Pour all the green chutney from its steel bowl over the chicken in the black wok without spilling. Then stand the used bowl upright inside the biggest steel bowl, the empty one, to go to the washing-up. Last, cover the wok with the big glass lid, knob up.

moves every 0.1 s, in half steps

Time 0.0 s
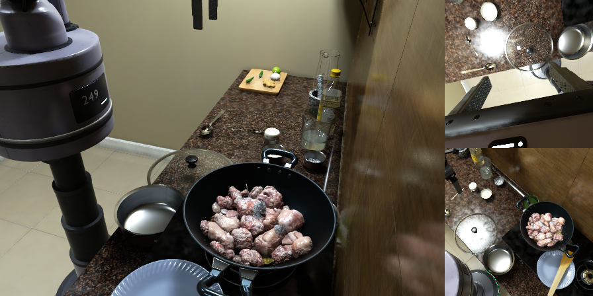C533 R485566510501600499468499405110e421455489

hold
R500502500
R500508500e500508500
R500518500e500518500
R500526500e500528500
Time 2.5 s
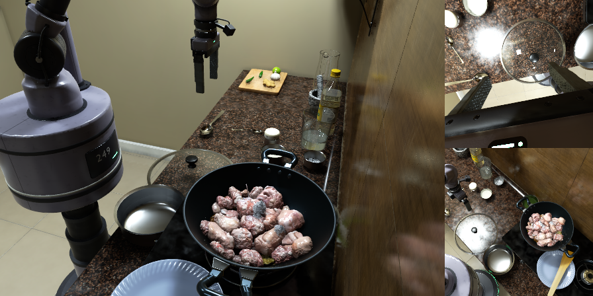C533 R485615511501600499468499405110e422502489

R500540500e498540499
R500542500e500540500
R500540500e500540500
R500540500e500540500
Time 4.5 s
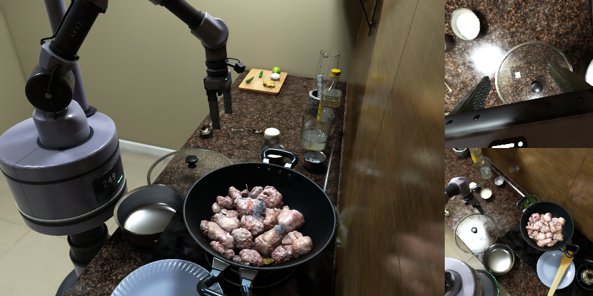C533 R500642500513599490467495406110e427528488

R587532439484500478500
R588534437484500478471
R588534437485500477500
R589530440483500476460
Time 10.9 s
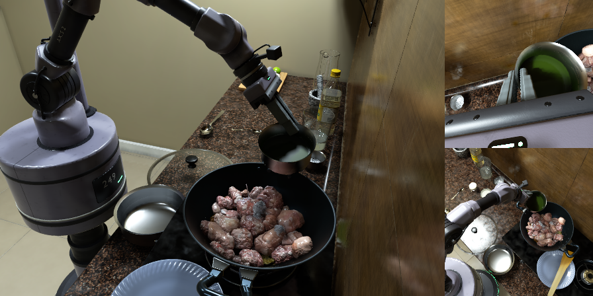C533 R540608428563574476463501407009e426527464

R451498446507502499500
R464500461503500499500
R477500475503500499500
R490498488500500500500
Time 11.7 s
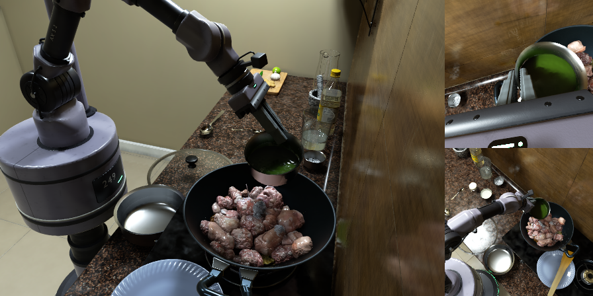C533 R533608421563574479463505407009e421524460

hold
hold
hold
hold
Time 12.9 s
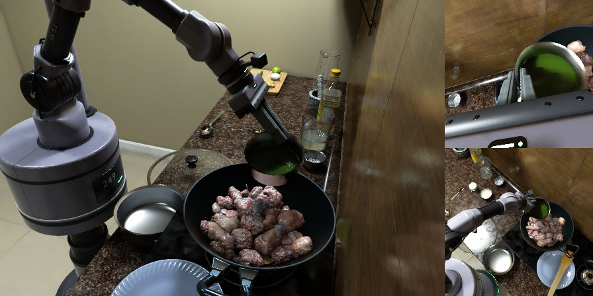C533 R533608421563574479463505407009e421524460

hold
hold
hold
hold
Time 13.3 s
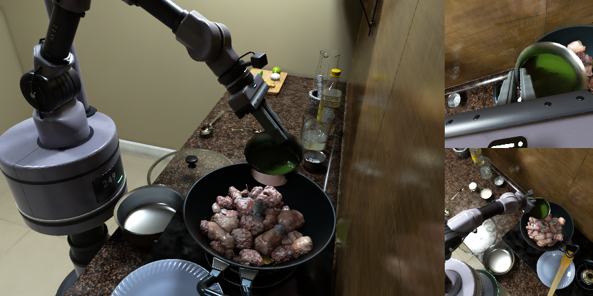C533 R533608421563574479463505407009e421524460

hold
R498494499505500498500
R496488498513500496500
R494482495521500490500
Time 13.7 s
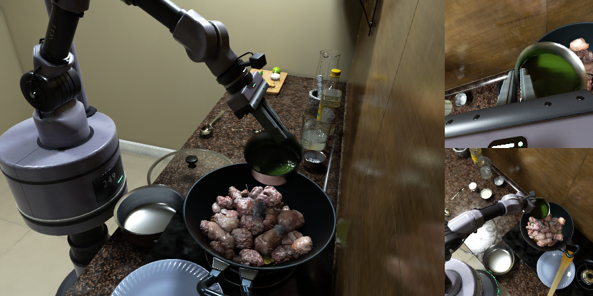C533 R533607421565574484463513408009e420524459

R494480490529500488500
R495478488531500487500
R496480487531500487500
R495482484532500485500
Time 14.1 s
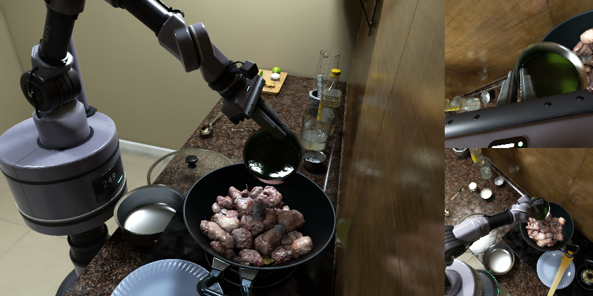C533 R532603418572570502465538414009e418524454

R491482482532500485500
R490482479532500485500
R491482478532500485500
R490482475532500485500
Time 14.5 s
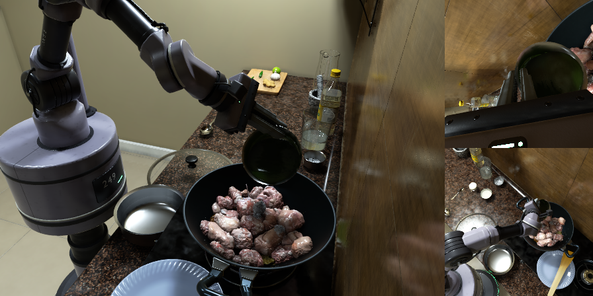C533 R530599414579559519471562427009e418526446

R489482472534500486500
R488484471534500486500
R488484471531500487500
R489482470532500485500
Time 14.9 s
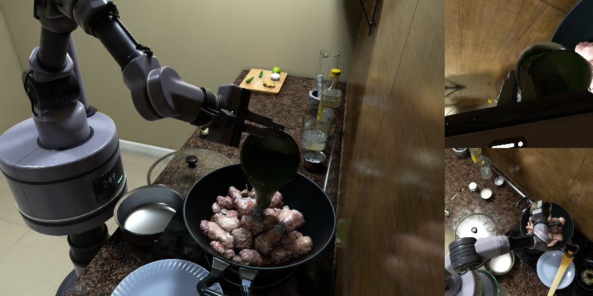C533 R528595408584544532478581446009e418531437

R487482469534500486500
R485484468534500486500
R487486469532502485500
R487488469532502485500
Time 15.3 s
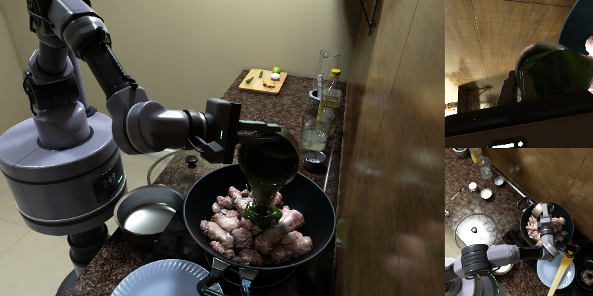C533 R525591401588525541487594469009e419537428

R485492468534500486500
R485494463534500486500
R485494463534500486500
R486498466535500484500
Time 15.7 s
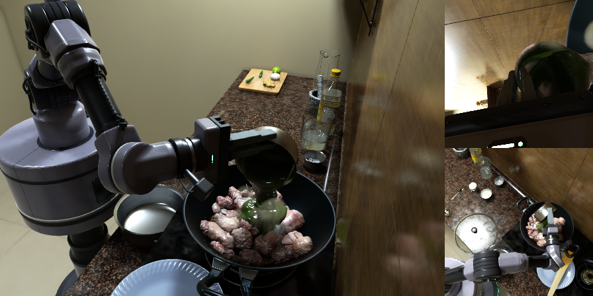C533 R522590394589505545497600495009e420546419

R484502465533500483500
R485504463532500485500
R487504464534500486500
R488506467534502486500
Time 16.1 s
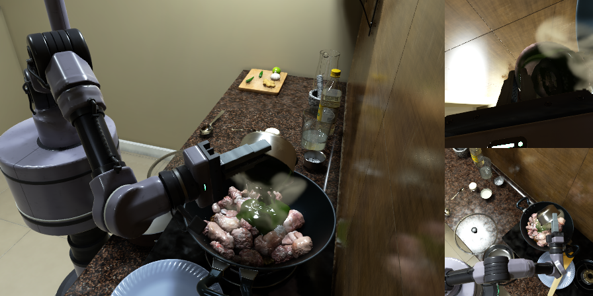C533 R519590386588485544507598520009e421557411

R488508467534502486500
R488510467535500484500
R489512470535500484500
R490514470534502486500
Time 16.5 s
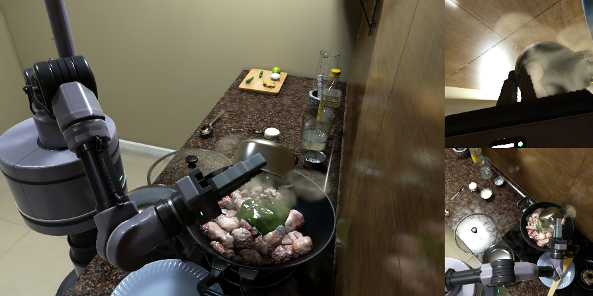C533 R516592378586465537517588545009e423568406

R489516474531502487500
R490514479526500489500
R494510486518500491500
R496506494509500496500
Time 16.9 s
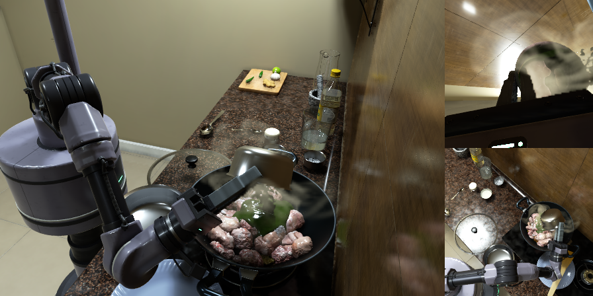C533 R514595374583453530523578559009e425576404

hold
hold
R500498500503500499500
hold
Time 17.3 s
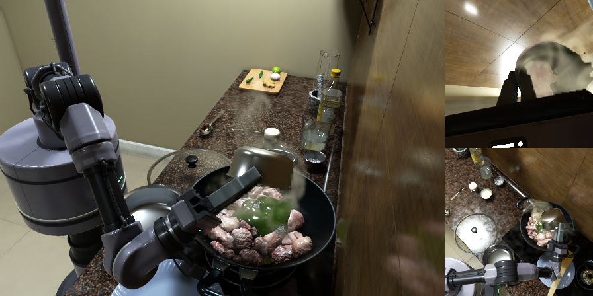C533 R514595374583452529523577560009e425577404

hold
R500500500
hold
hold
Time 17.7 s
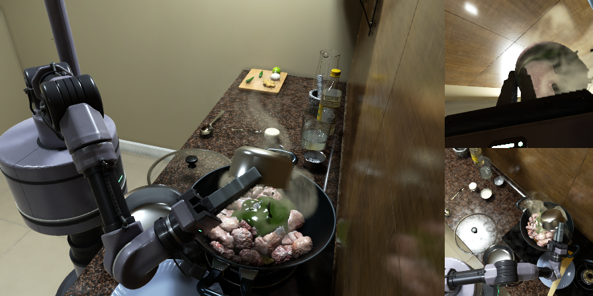C533 R514595374583452529523577560009e425577404

hold
hold
hold
hold
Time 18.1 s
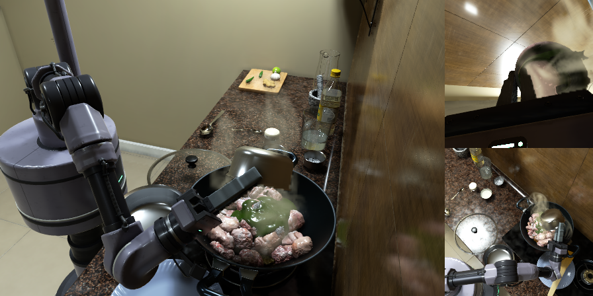C533 R514595374583452529523577560009e425577404

hold
hold
hold
hold
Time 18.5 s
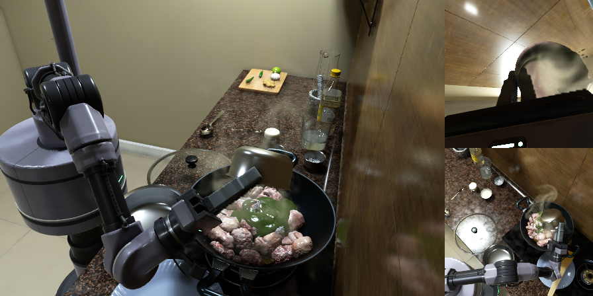C533 R514595374583452529523577560009e425577404

hold
hold
hold
hold
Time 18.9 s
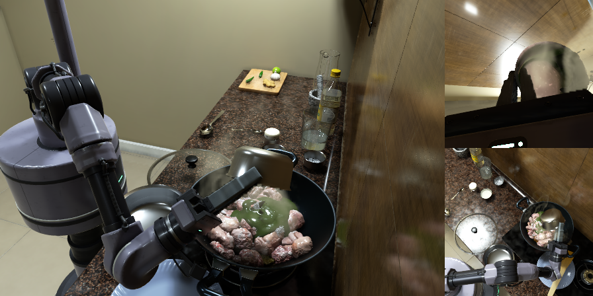C533 R514595374583452529523577560009e425577404

hold
hold
hold
hold
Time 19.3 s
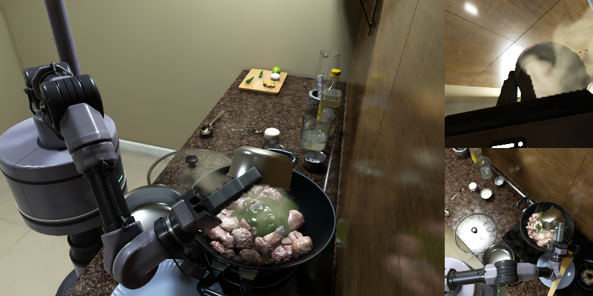C533 R514595374583452529523577560009e425577404

hold
hold
hold
hold
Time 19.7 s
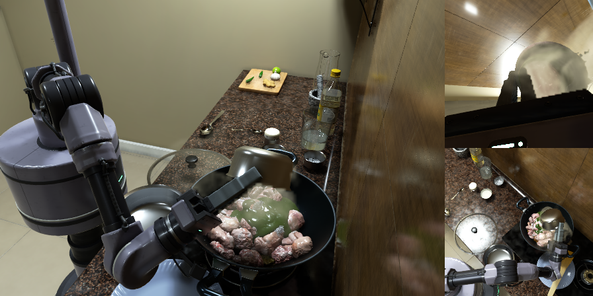C533 R514595374583452529523577560009e425577404

hold
hold
hold
hold
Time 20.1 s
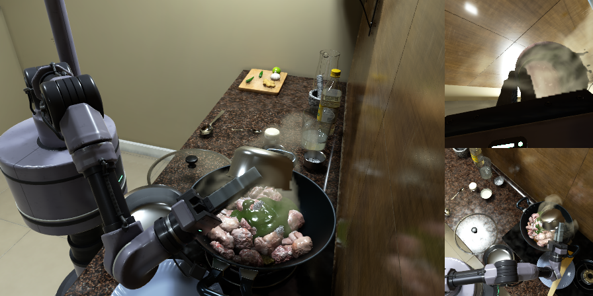C533 R514595374583452529523577560009e425577404

hold
hold
hold
hold
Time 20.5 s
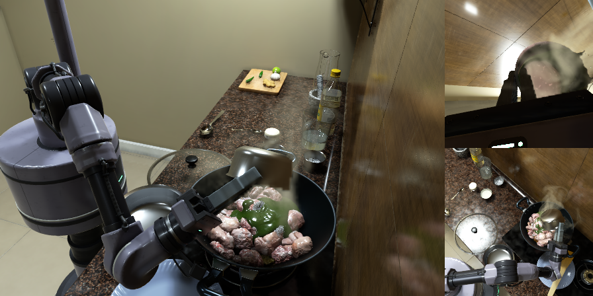C533 R514595374583452529523577560008e425577404

hold
hold
hold
hold
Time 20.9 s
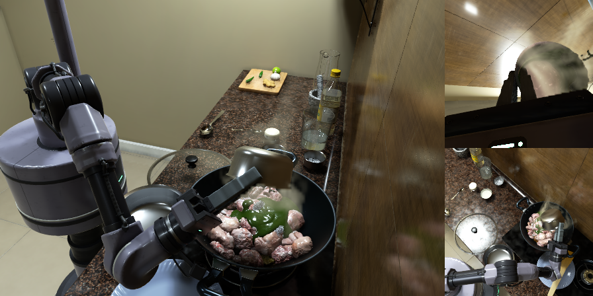C533 R514595374583452529523577560008e425577404

hold
hold
hold
hold
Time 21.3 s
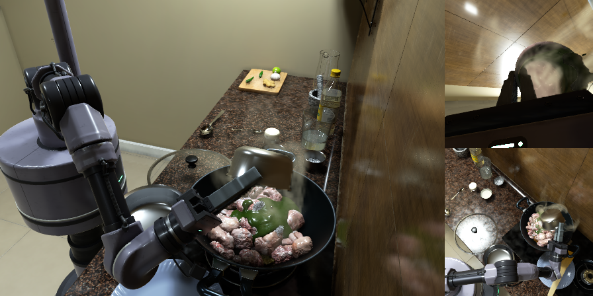C533 R514595374583452529523577560008e425577404

hold
hold
hold
hold
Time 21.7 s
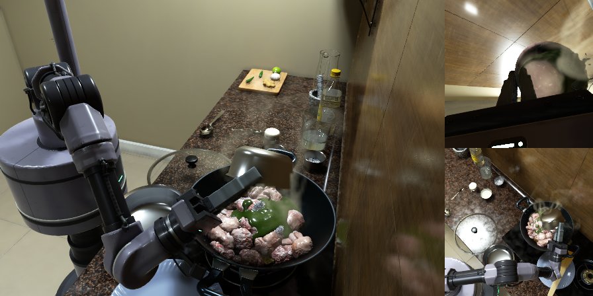C533 R514595374583452529523577560008e425577404

hold
hold
hold
hold
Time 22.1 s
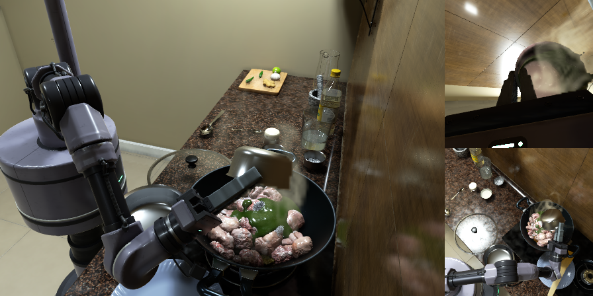C533 R514595374583452529523577560008e425577404

hold
hold
hold
hold
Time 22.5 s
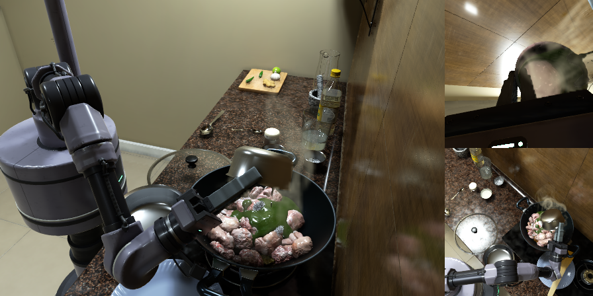C533 R514595374583452529523577560008e425577404

hold
hold
hold
hold
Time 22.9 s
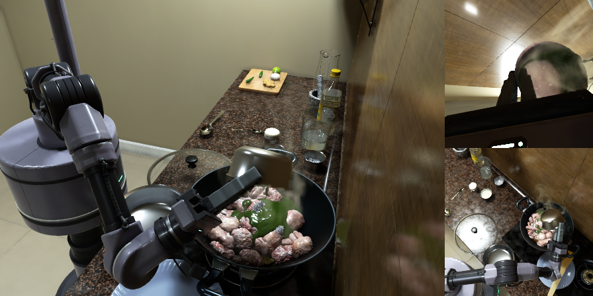C533 R514595374583452529523577560008e425577404

hold
hold
hold
hold
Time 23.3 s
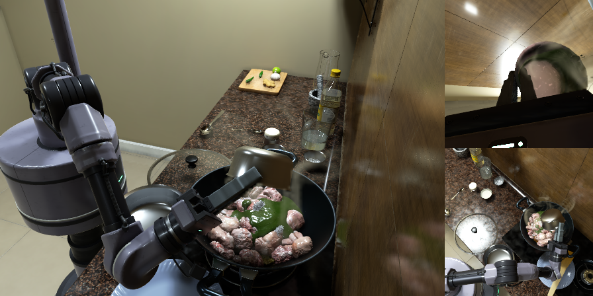C533 R514595374583452529523577560008e425577404

hold
hold
hold
hold
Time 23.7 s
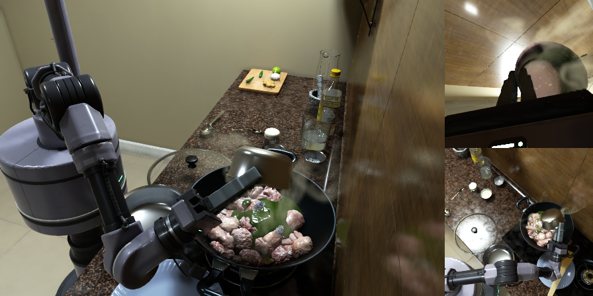C533 R514595374583452529523577560008e425577404

hold
hold
hold
hold
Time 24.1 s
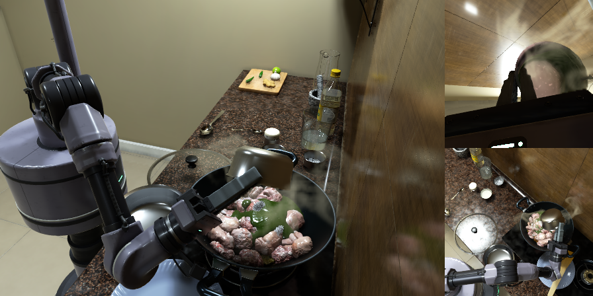C533 R514595374583452529523577560008e425577404

hold
hold
hold
hold
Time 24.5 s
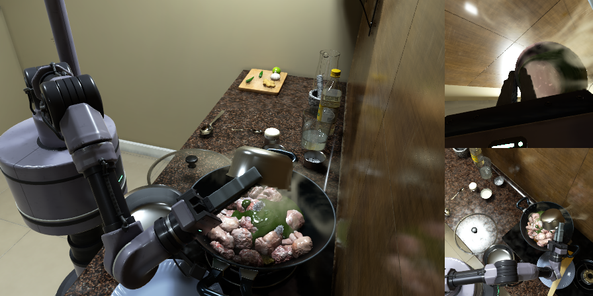C533 R514595374583452529523577560008e425577404

hold
hold
hold
hold
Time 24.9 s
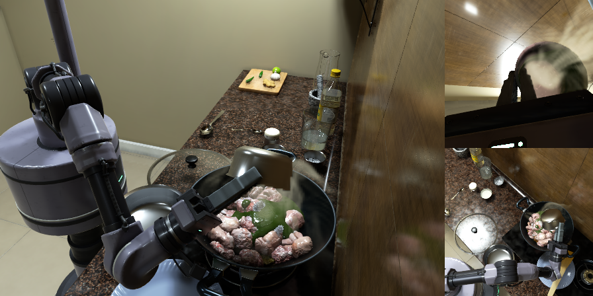C533 R514595374583452529523577560008e425577404

hold
hold
hold
hold
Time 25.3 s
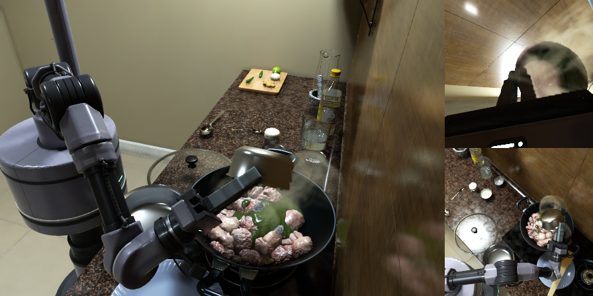C533 R514595374583452529523577560008e425577404

hold
hold
hold
hold
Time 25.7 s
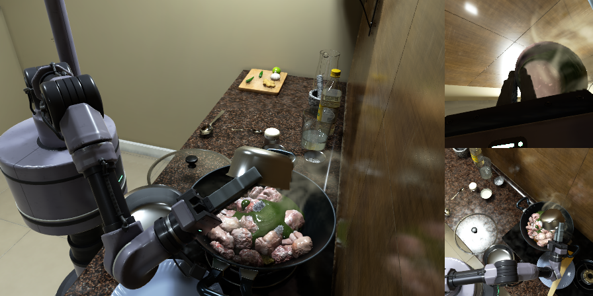C533 R514595374583452529523577560008e425577404

hold
hold
hold
hold
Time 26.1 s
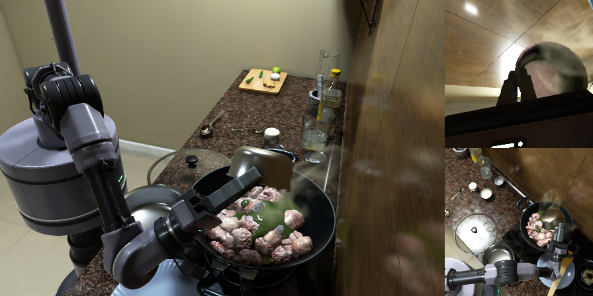C533 R514595374583452529523577560008e425577404

hold
hold
hold
hold
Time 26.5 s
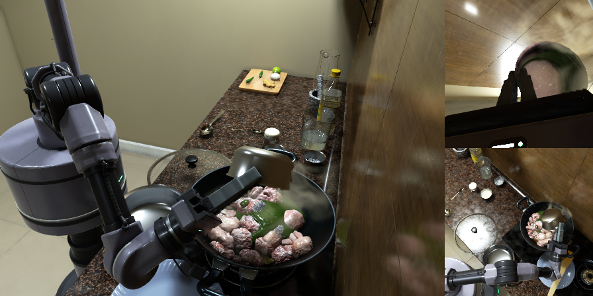C533 R514595374583452529523577560008e425577404

hold
hold
R503496504495500502500
R504494509489500504500
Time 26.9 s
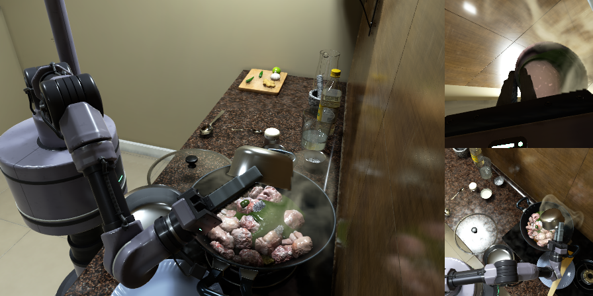C533 R515595375583454531523579557008e425576405

R507490517483500507500
R508488524475500510500
R511486530469498513500
R513484531466498514500
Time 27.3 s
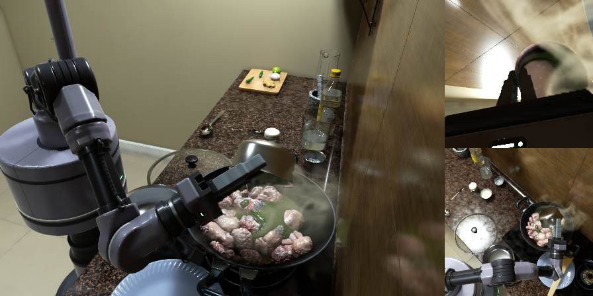C533 R517592380586467539516590540008e423569406

R514486534464500513500
R513488536466500514500
R513488536465498516500
R512490533465498516500
